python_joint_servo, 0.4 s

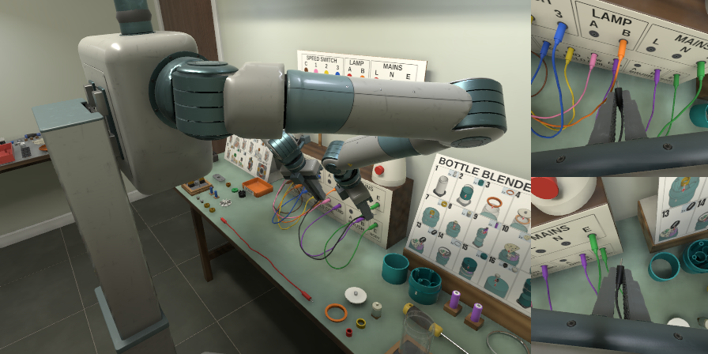R joints 84 37 -125 123 -150 69 -46, 560 -190 1003, 49 -1 -87, -37 -91 -20, 12. L joints 65 19 -104 115 27 -84 126, 546 0 990, 52 -7 -85, 29 -92 25, 12. Torso joints 945. Camera -159 -741 1592, 49 74 -45, 81 -58 -7
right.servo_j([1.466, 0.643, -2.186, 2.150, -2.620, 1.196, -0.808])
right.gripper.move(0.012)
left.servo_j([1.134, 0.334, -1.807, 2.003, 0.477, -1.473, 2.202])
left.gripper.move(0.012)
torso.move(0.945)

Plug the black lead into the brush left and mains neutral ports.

right.servo_j([1.414, 0.604, -2.124, 2.011, -2.677, 0.956, -1.095])
right.gripper.move(0.000)
left.servo_j([1.110, 0.311, -1.877, 1.723, 0.406, -1.034, 1.950])
left.gripper.move(0.000)
